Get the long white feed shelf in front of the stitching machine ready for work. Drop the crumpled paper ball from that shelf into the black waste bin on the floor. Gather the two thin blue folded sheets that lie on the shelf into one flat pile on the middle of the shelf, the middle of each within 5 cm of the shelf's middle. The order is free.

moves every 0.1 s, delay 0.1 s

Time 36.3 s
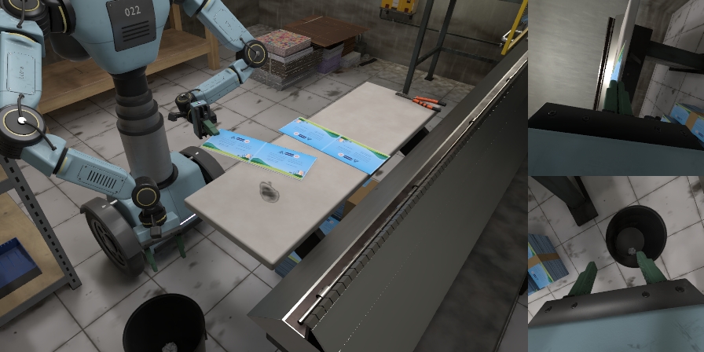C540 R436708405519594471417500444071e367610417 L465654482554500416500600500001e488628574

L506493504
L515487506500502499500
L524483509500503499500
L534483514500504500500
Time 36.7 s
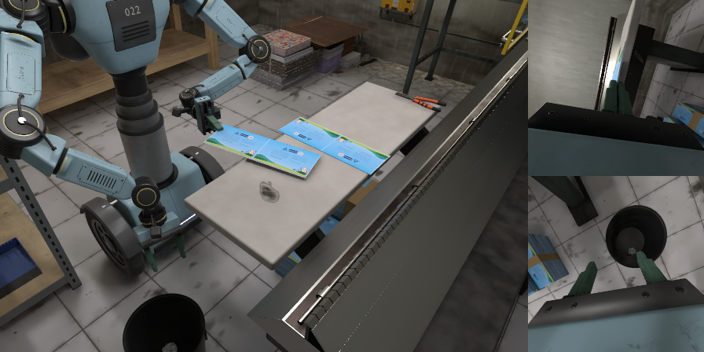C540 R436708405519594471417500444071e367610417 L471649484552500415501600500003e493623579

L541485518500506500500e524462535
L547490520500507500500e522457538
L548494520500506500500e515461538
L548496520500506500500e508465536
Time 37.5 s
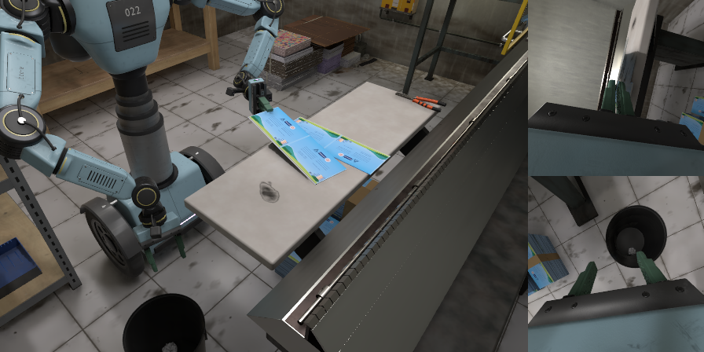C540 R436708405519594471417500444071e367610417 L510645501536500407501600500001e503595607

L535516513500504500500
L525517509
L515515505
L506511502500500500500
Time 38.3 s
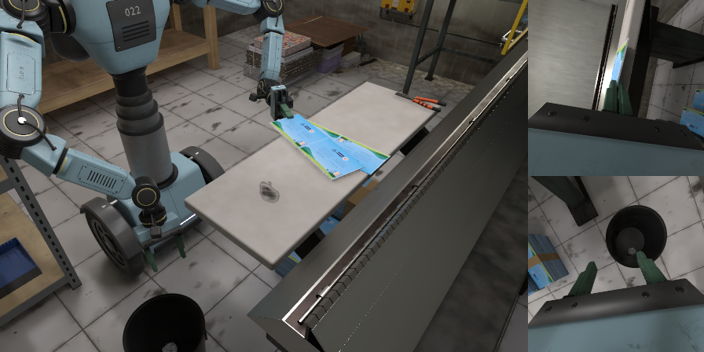C540 R436708405519594471417500444071e367610417 L522653505532500405501600500001e503596605

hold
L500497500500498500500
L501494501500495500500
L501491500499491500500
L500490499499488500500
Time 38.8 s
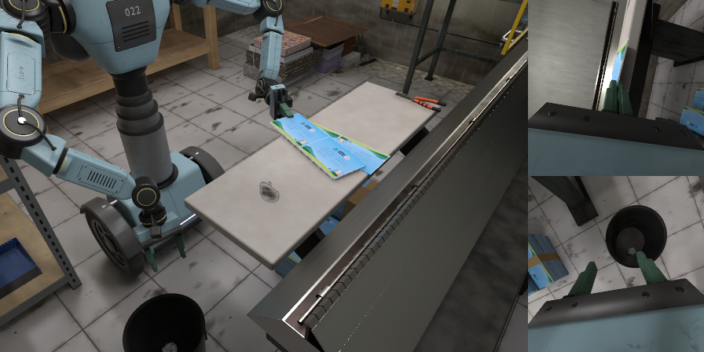C540 R436708405519594471417500444071e367610417 L522652505535500406500600500001e503595606

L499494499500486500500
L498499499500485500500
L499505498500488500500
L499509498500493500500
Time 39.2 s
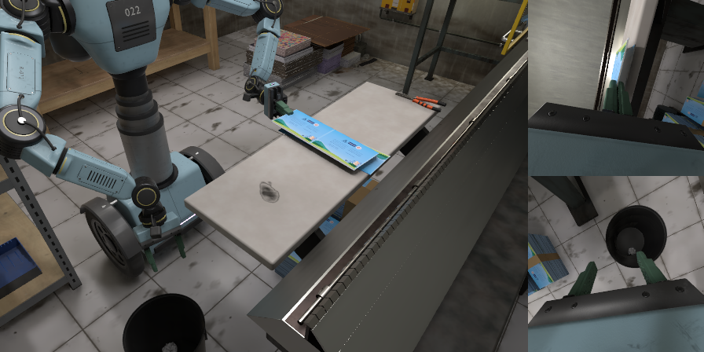C540 R436708405519594471417500444071e367610417 L521650505555500416500600500001e502600604

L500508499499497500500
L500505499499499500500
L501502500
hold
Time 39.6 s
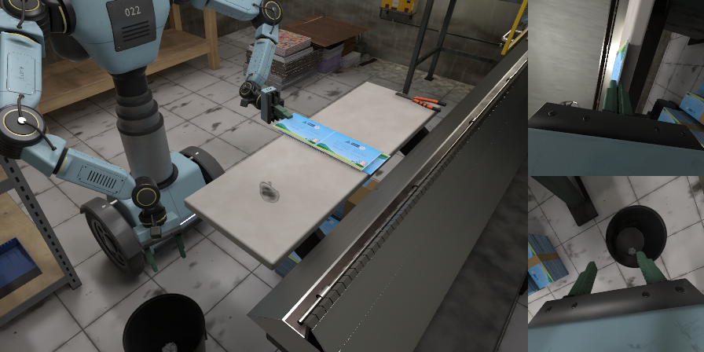C540 R436708405519594471417500444071e367610417 L521653504559500419500600500001e502602602

hold
hold
L500500500500500500532
hold
hold
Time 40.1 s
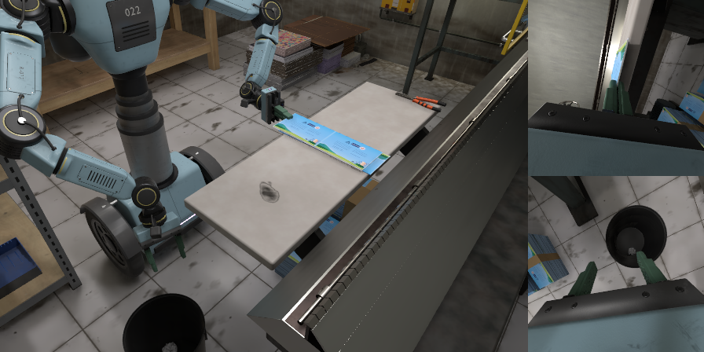C540 R436708405519594471417500444071e367610417 L521653505559500419500600500014e502602602

hold
hold
hold
L498500502
L495500505
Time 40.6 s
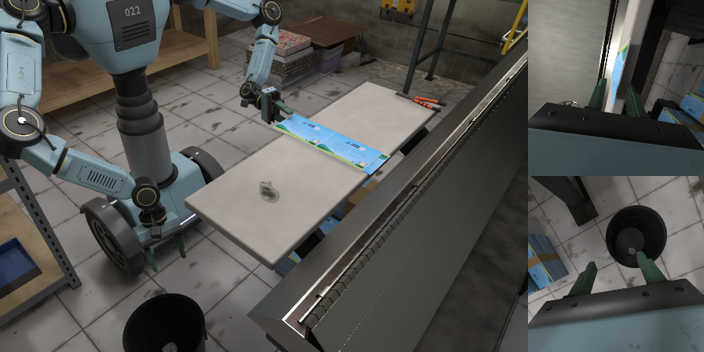C540 R436708405519594471417500444071e367610417 L521653505559500419500600500033e502602602

L490501513
L485501521
L482501526e496495514
L481500526
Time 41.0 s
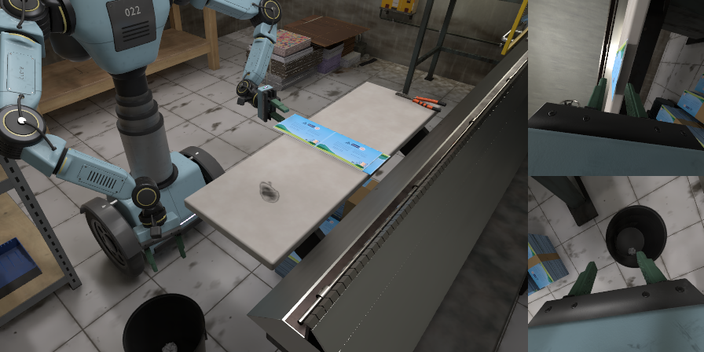C540 R436708405519594471417500444071e367610417 L516653511559500419500600500033e500601607

L485499521
L489500516
L494500509
hold
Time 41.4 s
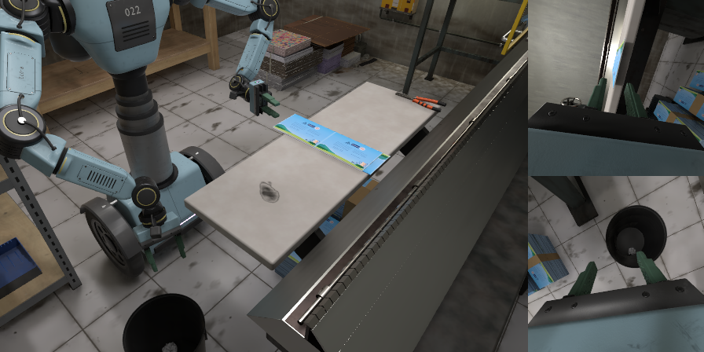C540 R436708405519594471417500444071e367610417 L511653519559500419500600500033e499599611

hold
L500500500
hold
hold
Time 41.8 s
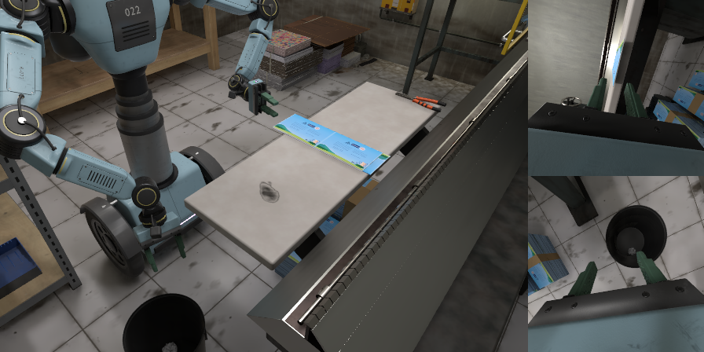C540 R436708405519594471417500444071e367610417 L510653520559500419500600500033e498599612

hold
hold
hold
hold
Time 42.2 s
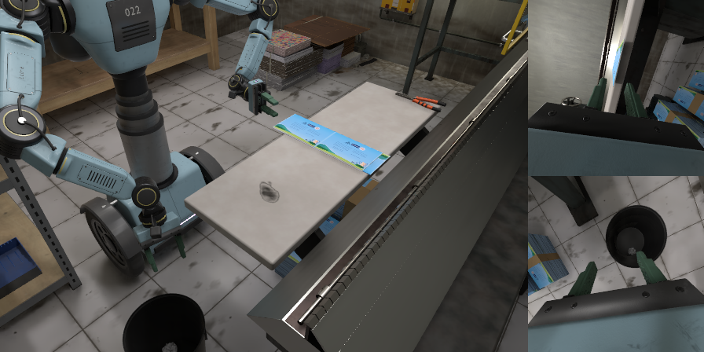C540 R436708405519594471417500444071e367610417 L510653520559500419500600500033e498599612

hold
hold
hold
hold
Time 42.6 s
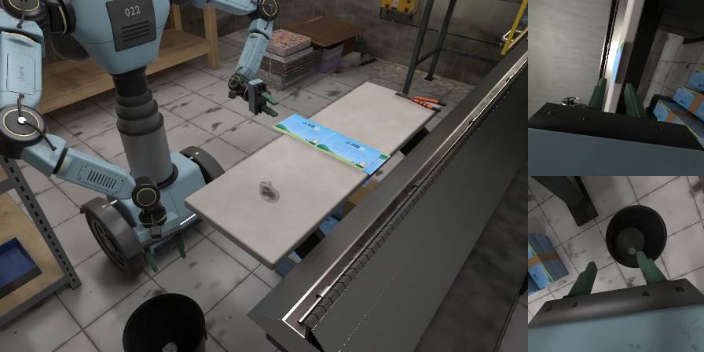C540 R436708405519594471417500444071e367610417 L510653520559500419500600500033e498599612

done
